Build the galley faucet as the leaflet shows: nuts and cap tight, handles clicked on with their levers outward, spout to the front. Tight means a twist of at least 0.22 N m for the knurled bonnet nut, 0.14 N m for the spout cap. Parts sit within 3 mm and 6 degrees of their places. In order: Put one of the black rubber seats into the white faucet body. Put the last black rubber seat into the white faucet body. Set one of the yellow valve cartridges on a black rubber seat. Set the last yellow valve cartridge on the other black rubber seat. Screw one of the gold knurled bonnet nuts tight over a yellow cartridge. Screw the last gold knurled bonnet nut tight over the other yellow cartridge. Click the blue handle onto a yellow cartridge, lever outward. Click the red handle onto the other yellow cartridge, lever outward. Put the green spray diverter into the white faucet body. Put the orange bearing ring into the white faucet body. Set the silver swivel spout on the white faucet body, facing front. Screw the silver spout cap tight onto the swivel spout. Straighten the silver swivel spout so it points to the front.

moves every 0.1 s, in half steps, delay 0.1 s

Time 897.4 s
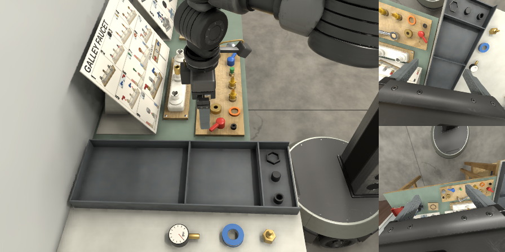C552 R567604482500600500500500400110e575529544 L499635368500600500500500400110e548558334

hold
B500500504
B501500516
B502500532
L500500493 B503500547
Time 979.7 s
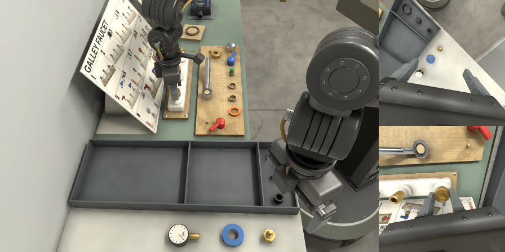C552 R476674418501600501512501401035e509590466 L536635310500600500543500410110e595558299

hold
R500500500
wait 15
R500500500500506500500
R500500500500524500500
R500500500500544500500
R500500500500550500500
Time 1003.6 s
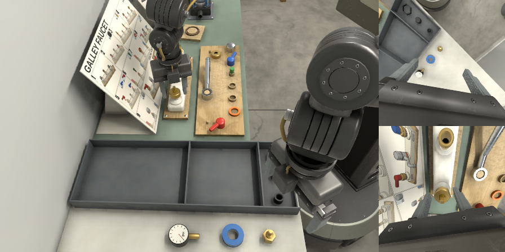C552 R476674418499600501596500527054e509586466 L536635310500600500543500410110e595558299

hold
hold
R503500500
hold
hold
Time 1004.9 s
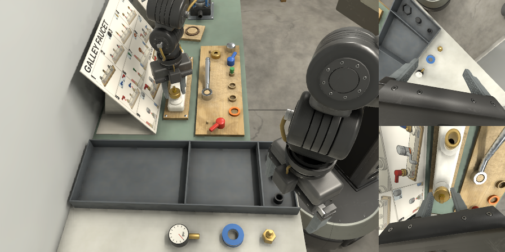C552 R476674418499600501595501532043e509586466 L536635310500600500543500410110e595558299

hold
R500500500500500500496
hold
R500500500500500500496
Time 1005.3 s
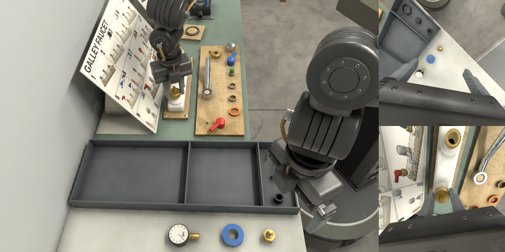C552 R476674418499600501595501532035e509586466 L536635310500600500543500410110e595558299

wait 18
R500500500500506500500
R500500500500534500500
R500500500500562500500
R500500500500574500500
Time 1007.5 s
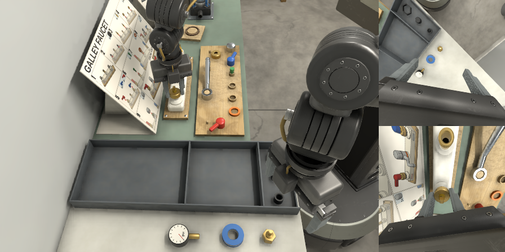C552 R476674418499600501599501517035e509587466 L536635310500600500543500410110e595558299

R500500500500576500500
R500500500500576500500
R502498501500578500500
R502498501500576500500
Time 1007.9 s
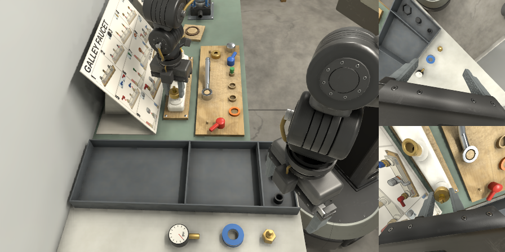C552 R476674418500600501593501462035e509590466 L536635310500600500543500410110e595558299

R502498501500578500500
R502498501500576500500
R500498500500576500500
R500498500500578500500
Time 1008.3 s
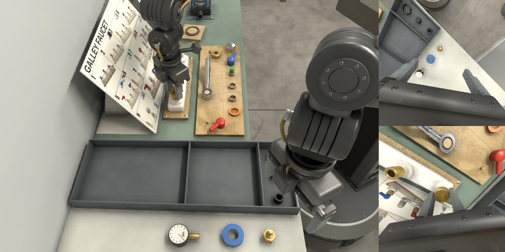C552 R476674418500600501559501419035e509593466 L536635310500600500543500410110e595558299

R500500500500576500500
R500500500500578500500
R500500500500576500500
R502500501499570502500
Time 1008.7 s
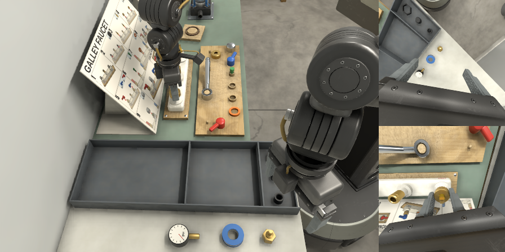C552 R476674418501600501507501400035e509594465 L536635310500600500543500410110e595558299

R502500501499542502500
R502498501500516500500
hold
hold
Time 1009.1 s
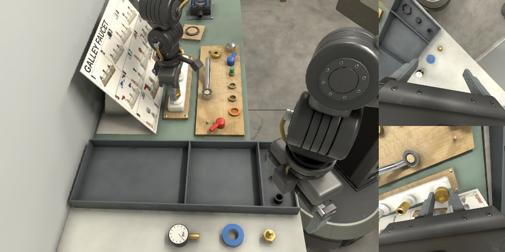C552 R476674418501600500481500402035e509594466 L536635310500600500543500410110e595558299

R500500500500500500519
hold
hold
hold
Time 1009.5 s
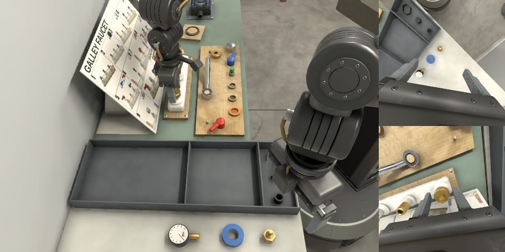C552 R476674418501600500481500402054e509594466 L536635310500600500543500410110e595558299

hold
hold
R502498501
hold
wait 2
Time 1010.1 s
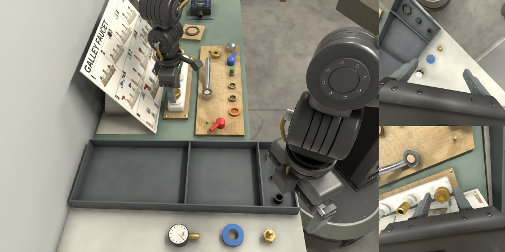C552 R476674418501600500481500402054e509594466 L536635310500600500543500410110e595558299

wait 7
R500500500500494500500
R500500500500472500500
R501500498500450500500
R501500498500438500500
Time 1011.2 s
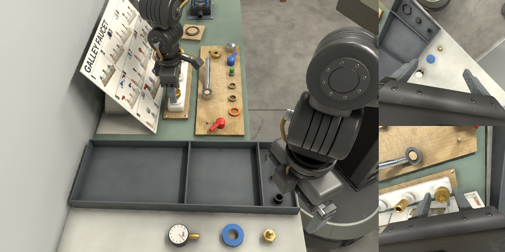C552 R476674418501600500494500400054e509594466 L536635310500600500543500410110e595558299

R500500500500436500500
R500498500500436500500
R500498500500438500500
R500500500500438500500
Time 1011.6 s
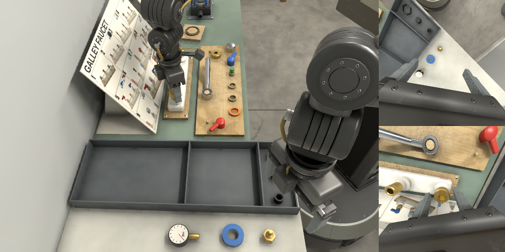C552 R476674418501600501539500408054e509592466 L536635310500600500543500410110e595558299

R499500502500436500500
R500500500500442500500
R500500500500464500500
hold
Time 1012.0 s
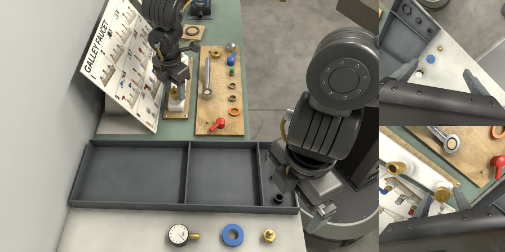C552 R476674418500600501574500432054e509591466 L536635310500600500543500410110e595558299

hold
hold
R502498501
hold
hold
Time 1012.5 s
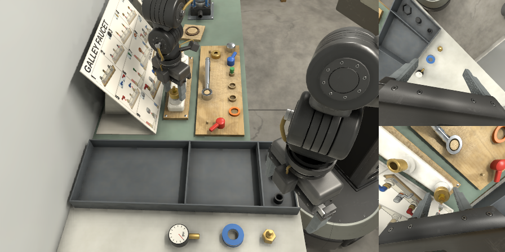C552 R476674418500600501575500434054e509590466 L536635310500600500543500410110e595558299

R500500500500500500496
hold
hold
R500500500500500500496
hold
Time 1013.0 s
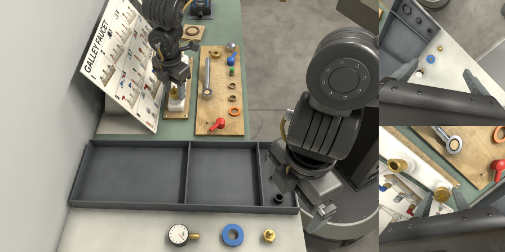C552 R476674418500600501575500434046e509590466 L536635310500600500543500410110e595558299

R502500501500500500496
hold
R500500500500500500496
hold
